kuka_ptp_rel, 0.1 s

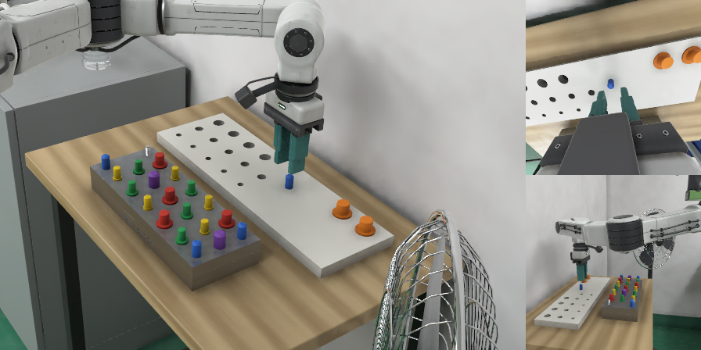R joints -42 80 87 85 -80 -93 -42, 851 -25 879, 0 0 -100, 0 -100 0, 27. Torso joints 355. Base. Camera 120 -882 1560, 52 66 -54, 80 -59 5

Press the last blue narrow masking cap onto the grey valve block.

PTP_REL {A1 0.00, A2 -0.83, A3 0.61, A4 -0.66, A5 0.77, A6 0.82, A7 0.55}
SET_torso({t1 1.5})
